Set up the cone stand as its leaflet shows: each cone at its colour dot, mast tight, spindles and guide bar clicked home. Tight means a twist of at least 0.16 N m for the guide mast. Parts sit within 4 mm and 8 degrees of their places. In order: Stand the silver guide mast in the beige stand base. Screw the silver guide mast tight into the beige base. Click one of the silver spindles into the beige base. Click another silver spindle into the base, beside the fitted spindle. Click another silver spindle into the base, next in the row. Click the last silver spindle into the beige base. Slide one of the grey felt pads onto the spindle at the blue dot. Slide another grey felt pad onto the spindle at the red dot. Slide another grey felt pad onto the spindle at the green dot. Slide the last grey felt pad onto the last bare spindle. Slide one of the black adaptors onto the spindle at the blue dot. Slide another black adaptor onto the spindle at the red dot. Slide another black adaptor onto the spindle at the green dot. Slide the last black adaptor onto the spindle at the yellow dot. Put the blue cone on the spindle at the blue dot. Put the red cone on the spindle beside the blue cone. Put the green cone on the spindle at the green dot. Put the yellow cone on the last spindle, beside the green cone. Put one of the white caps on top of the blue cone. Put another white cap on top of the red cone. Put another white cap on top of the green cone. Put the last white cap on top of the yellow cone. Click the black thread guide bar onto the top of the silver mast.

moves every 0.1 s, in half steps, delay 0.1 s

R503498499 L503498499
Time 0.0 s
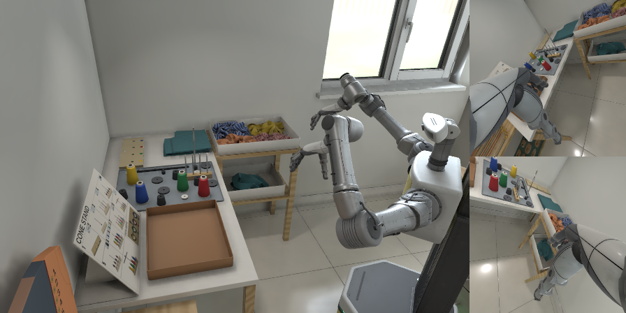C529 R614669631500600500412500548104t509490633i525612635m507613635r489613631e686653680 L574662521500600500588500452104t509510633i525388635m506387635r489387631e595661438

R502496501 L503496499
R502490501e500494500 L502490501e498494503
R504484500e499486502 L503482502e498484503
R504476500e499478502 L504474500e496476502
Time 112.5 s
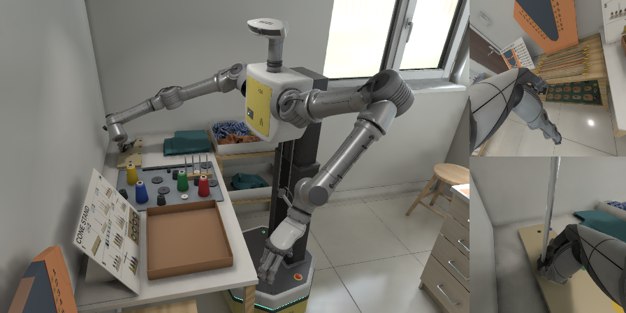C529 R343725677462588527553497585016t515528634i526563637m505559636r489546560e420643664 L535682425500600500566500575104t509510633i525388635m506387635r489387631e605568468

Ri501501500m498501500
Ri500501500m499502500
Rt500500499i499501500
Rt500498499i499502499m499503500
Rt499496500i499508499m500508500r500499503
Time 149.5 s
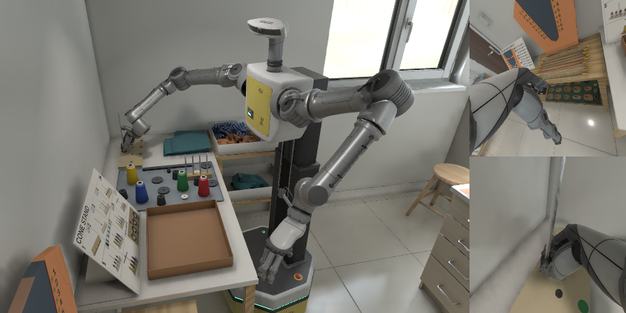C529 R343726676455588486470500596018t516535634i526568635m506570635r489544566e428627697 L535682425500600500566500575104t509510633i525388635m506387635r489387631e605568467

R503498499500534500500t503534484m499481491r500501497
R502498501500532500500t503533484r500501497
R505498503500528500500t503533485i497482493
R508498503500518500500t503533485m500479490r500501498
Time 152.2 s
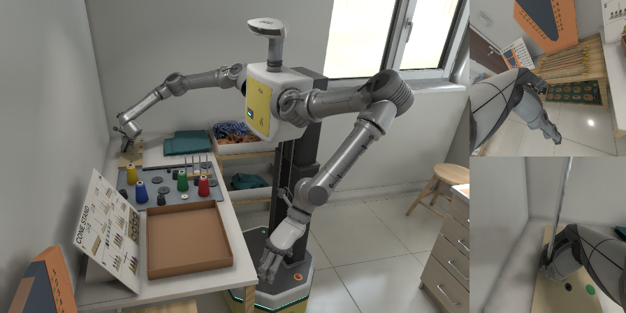C529 R341726676454589500500500600021t516533634i527568635m506573636r489547560e424632687 L535682425500600500566500575104t509510633i525388635m506387635r489387631e605568467

Rt499493500i499508499m500506499r500498505
Rt499494500r500497507
Ri499504501m501501500r500497507
Rt500499501i499501501m501498500r500499506
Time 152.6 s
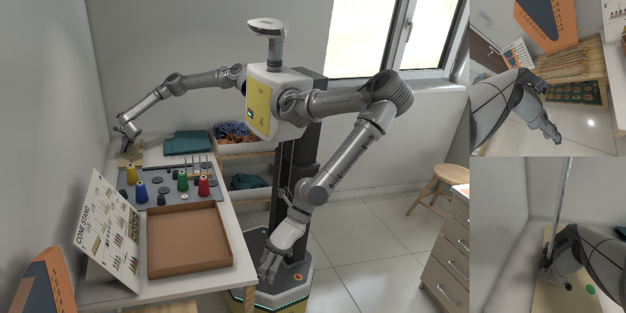C529 R341726676454589500500500600034t515527633i526575634m506578635r489544566e424632687 L535682425500600500566500575104t509510633i525388635m506387635r489387631e605568467

hold
Rm500498500r500500503
hold
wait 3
R503498502499504502500
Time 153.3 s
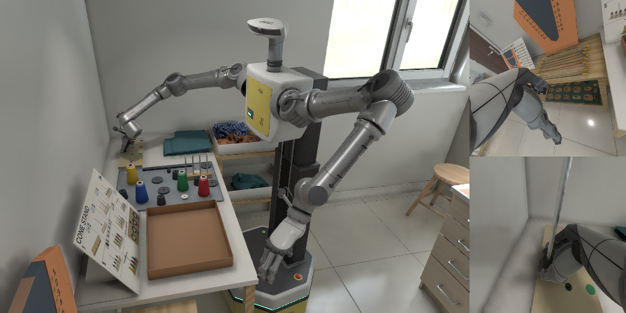C529 R341726676454589500500500600033t515526634i525575635m507575635r489543571e424632687 L535682425500600500566500575104t509510633i525388635m506387635r489387631e605568467

R503498502499506502500
hold
hold
R517484503t500498500i500501500m500501500
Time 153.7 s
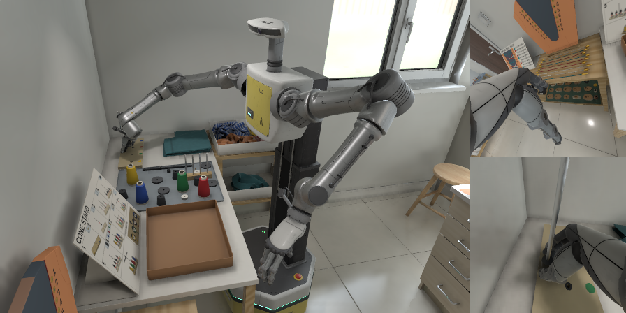C529 R342726676453588501502500600033t515526634i525575635m507575635r489543571e424632687 L535682425500600500566500575104t509510633i525388635m506387635r489387631e605568467

R533472504
R533470504
R525476501
R512486500
